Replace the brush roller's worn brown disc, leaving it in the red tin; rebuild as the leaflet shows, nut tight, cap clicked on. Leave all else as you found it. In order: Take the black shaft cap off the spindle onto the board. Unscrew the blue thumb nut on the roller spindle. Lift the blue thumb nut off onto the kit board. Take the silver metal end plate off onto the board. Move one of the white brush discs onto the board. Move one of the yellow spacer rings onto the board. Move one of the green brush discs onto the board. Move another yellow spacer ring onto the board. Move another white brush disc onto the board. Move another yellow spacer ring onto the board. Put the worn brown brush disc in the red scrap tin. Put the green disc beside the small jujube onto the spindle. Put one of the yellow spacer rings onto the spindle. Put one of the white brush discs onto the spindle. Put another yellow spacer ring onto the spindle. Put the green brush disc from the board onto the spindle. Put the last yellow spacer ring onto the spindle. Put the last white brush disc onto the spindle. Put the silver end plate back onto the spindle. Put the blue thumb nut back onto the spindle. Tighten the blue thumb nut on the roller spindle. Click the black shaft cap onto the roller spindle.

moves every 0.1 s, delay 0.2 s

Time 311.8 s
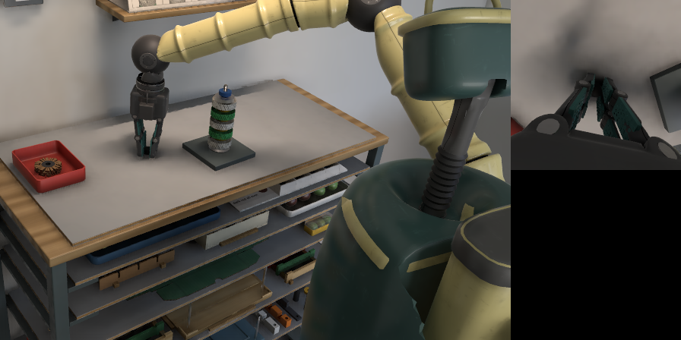C531 R459684565500600500600500498015e571581556

R500477499e505494497
R500470500e507492497
R500463500e507490495
R500457499e507487493
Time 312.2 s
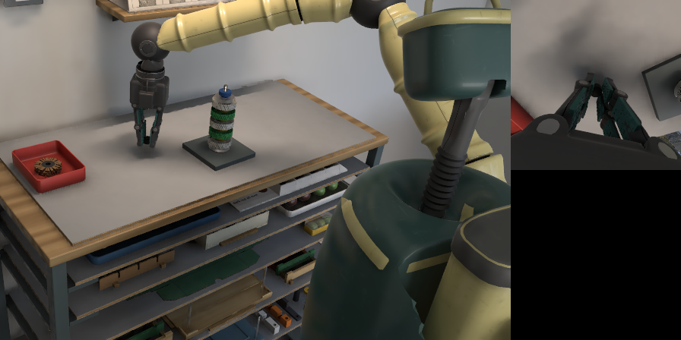C531 R459673564500600500600500498015e573577554

R500453499e507487491
R500451499e507487491
R501451500e506488491
R504455501e508488492
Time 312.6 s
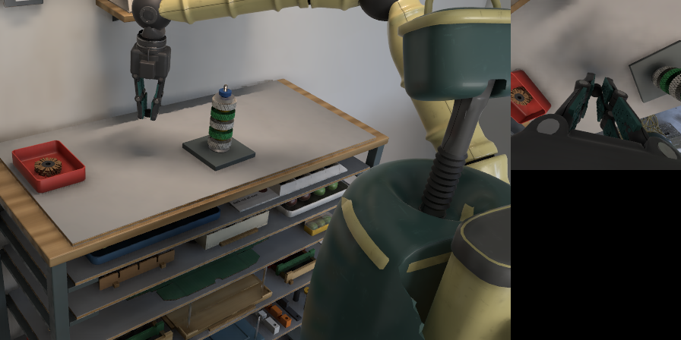C531 R459656564500600500600500498015e576573552

R508459501e511488494
R517467504e517488498
R525476507e525487502
R534487510e532488507
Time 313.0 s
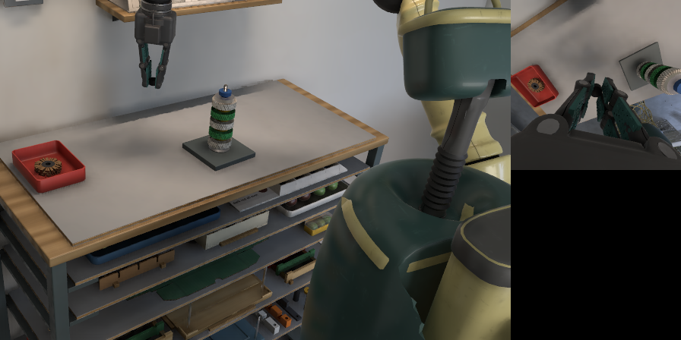C531 R462637565500600500600500498015e580567548

R540494513e538489509
R544498514e541490510
R546499514e543491510
R546499513e543492509
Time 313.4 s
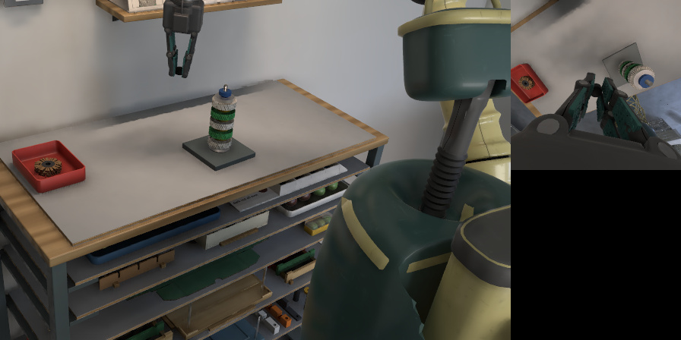C531 R480632570499600500600501498015e598561551

R542500512e539494508
R533501509e530497506
R522504506e519499504
R512507503e510500503
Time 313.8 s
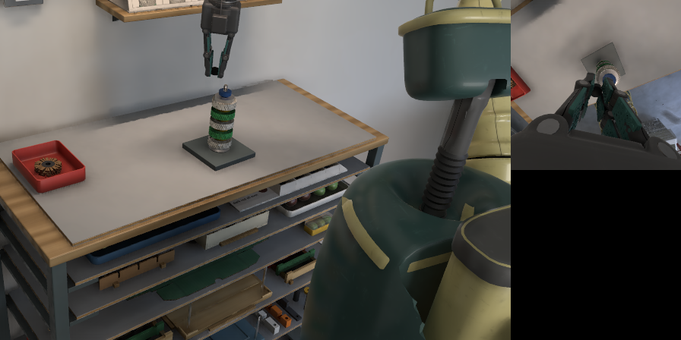C531 R498632574499600500600501498015e616558554

R505508500e504501502
R502509499e501502502
R501509500e500502502
Re500501502
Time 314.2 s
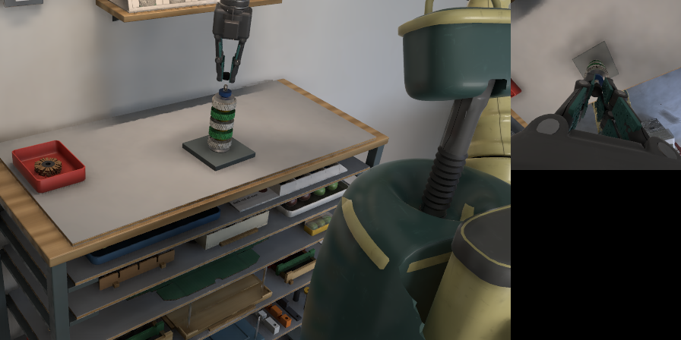C531 R501635575500600500600500498015e618558555

R500502500
hold
hold
R500501500
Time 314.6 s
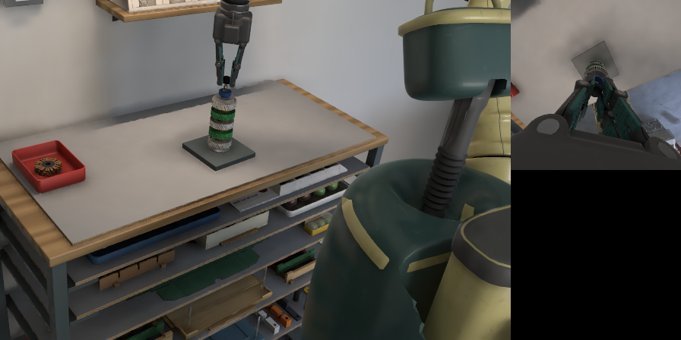C531 R502637575500600500600500498015e619559555

R500503500
R500504500
R500504500
R499504500
R499503499
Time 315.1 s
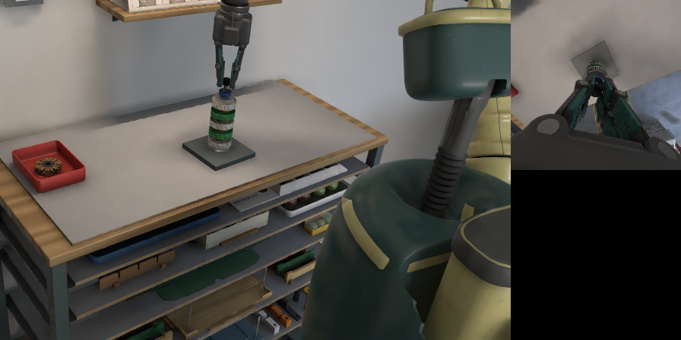C531 R502638575500600500600500498015e618559555

R500502499
R500501500
hold
hold
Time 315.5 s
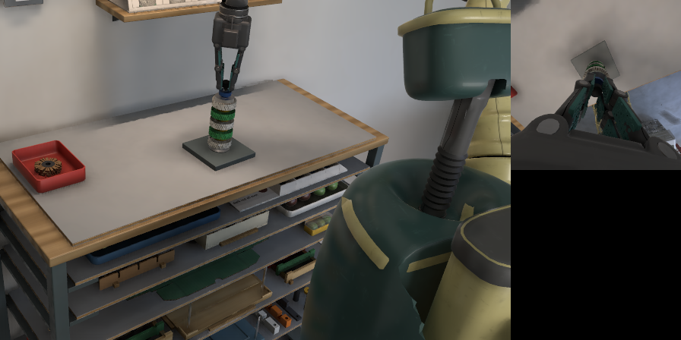C531 R501639575500600500600500498015e618559556

R500501499
R500502499
R500502500
R500503499
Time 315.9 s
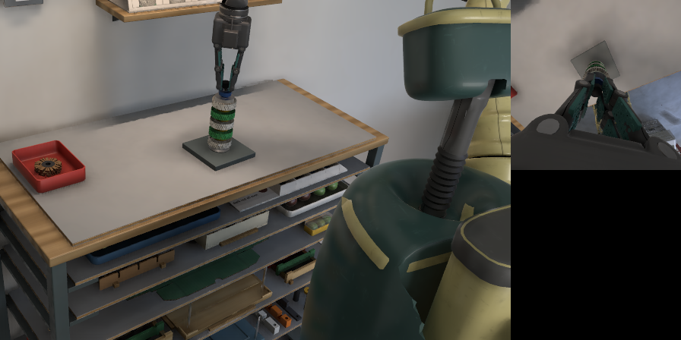C531 R501640575500600500600500498015e618559556

R500503499
R500503499
R499504499
R499505499
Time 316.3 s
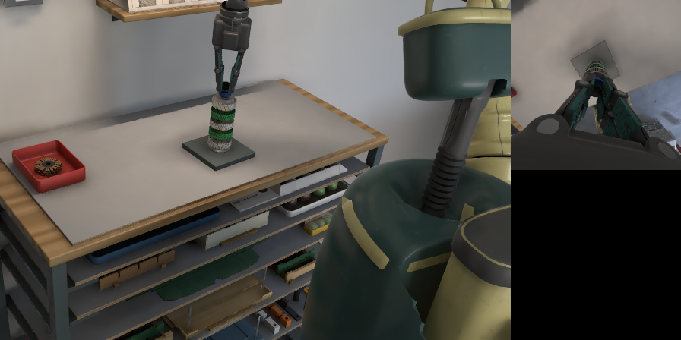C531 R502640575500600500600500498015e618559556

R499506499
R499507499
hold
hold
R499505499
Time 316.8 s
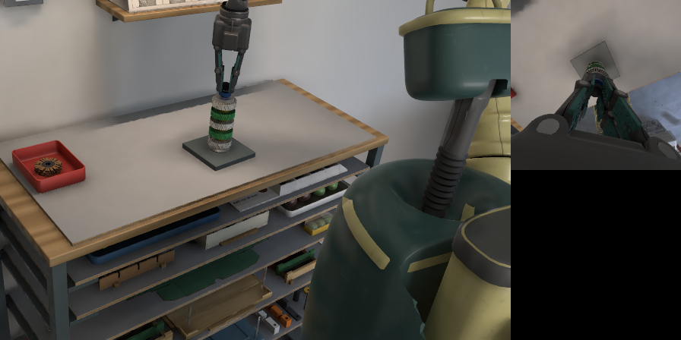C531 R502641575500600500600500498015e618559555

R499503499
R500501499
R500500499
R500499499
R500498499e500501502
Re500501502
R500497500
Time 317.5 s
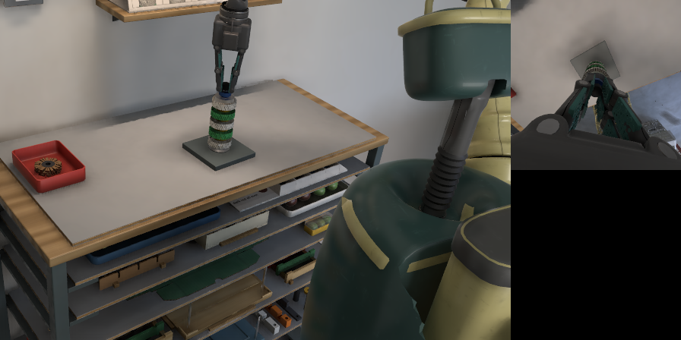C531 R502641575500600500600500498015e618559556

hold
hold
R500498500
R500499500500501500540
R500499500500500500540
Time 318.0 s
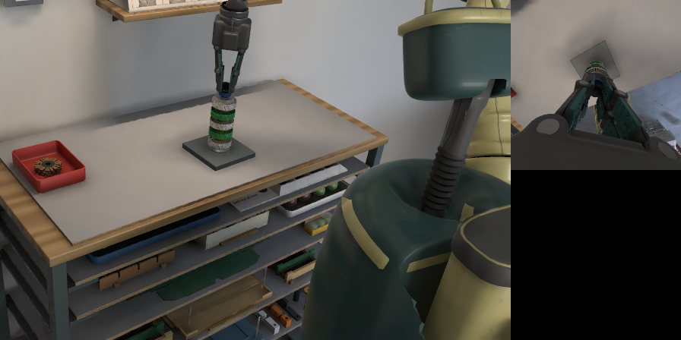C531 R502641575500600500600500498015e618560556

R500500499500500499540
R500501499500500499540
R500501500500500500540
R500500500500500500540
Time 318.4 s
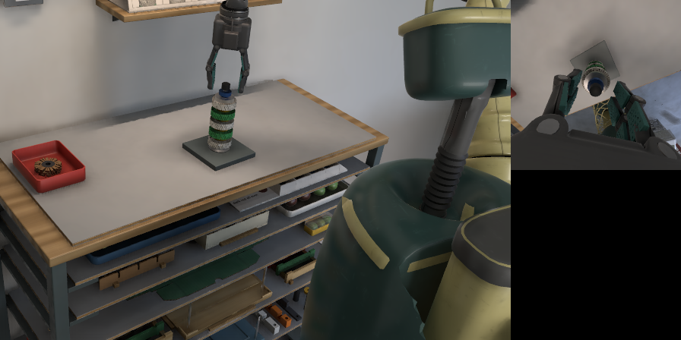C531 R502641575500600500600500497062e618559556

hold
hold
hold
hold
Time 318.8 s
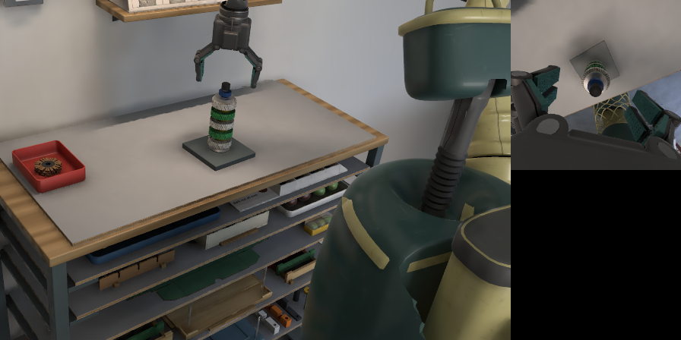C531 R502641575500600500600500498112e618559556

R500495500
R500489500
R500482499e503497497
R501476499e504496496
R503475500e506496495
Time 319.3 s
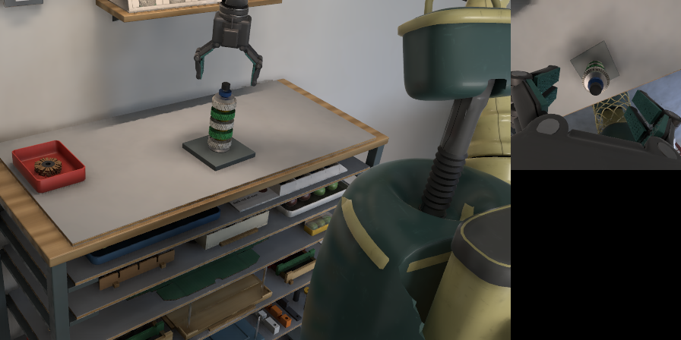C531 R502638575500600500600500498112e618559555

R506477502e509496496
R515482505500496500500e516498501
R524487510500492500500e525501506
R534492514500490500500e533504509
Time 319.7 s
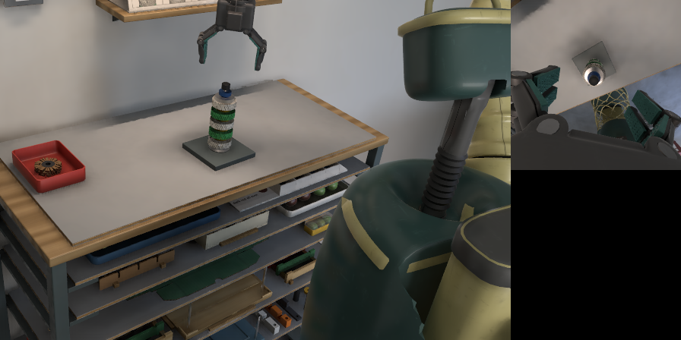C531 R503628575500600500600500498112e621557553

R540494517500489500500e539506511
R542494518500488500500e541508511
R543494517500488500500e541509510
R543495517500488499500e541510508
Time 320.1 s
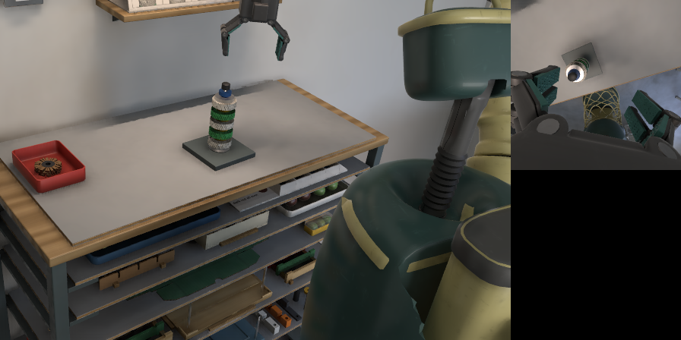C531 R519624581500600500599500514112e639560557

R543495516500488499500e540511507
R543496516500488499500e540513507
R542497516500489499500e538513506
R535497514500491499500e531512504
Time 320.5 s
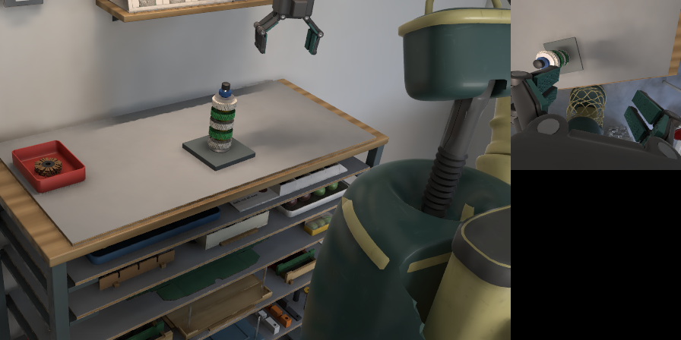C531 R538622588499600500595501532112e658565560

R527497510500493499500e524510503
R518497507501494499500
R512498504
R505499502500499500500
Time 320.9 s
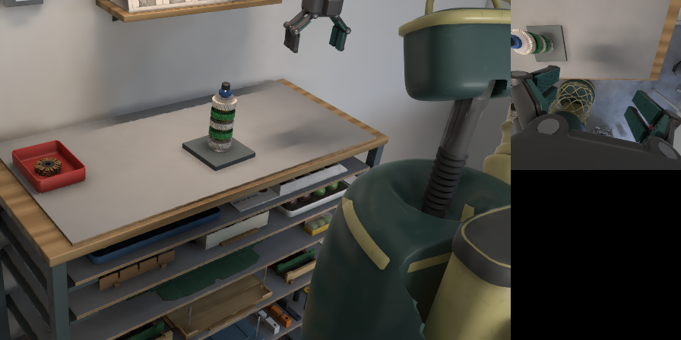C531 R552621593500600500590500543112e668569561

R501500500
hold
R500500500500500499500
hold
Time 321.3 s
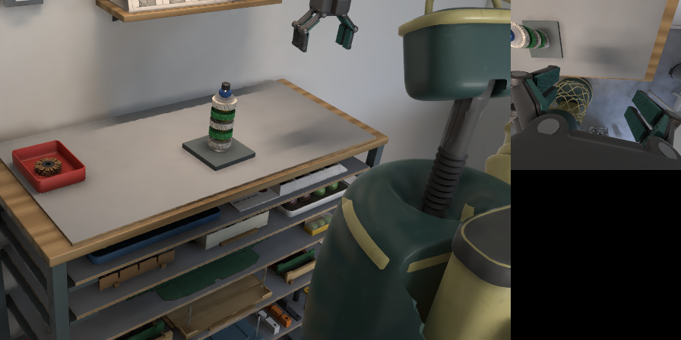C531 R555620594500600500589500546112e671570561

R499500500
hold
hold
hold
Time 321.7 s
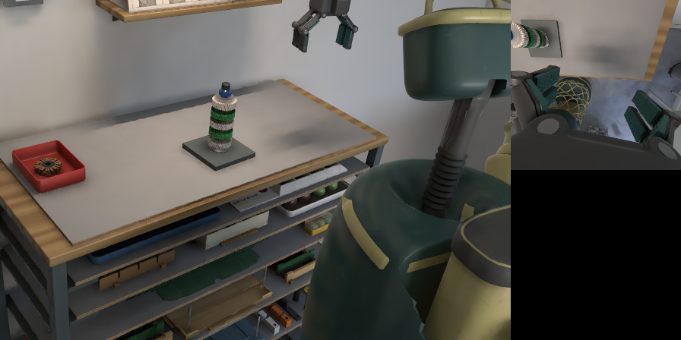C531 R555620594500600500589500546112e670570561

hold
hold
hold
hold
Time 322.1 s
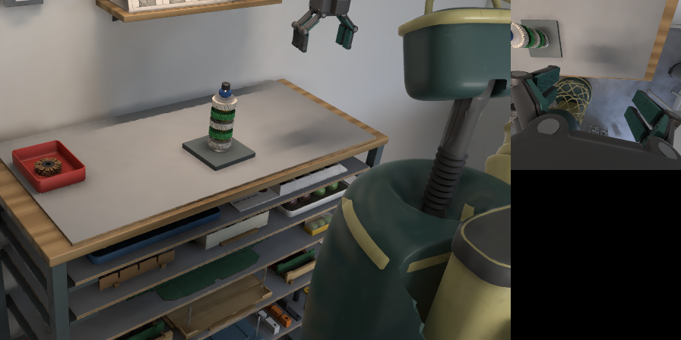C531 R555620594500600500589500546112e670570561

hold
hold
hold
hold
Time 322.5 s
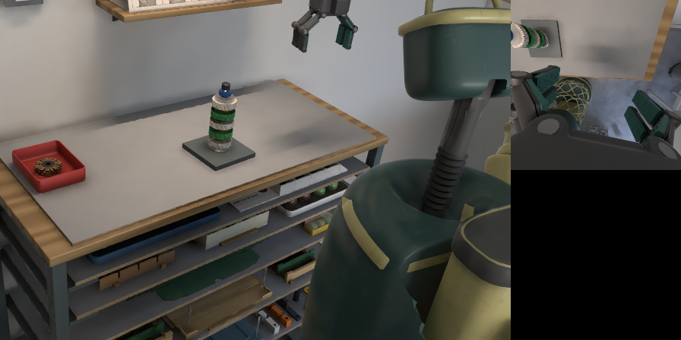C531 R555620594500600500589500546112e670569561

done
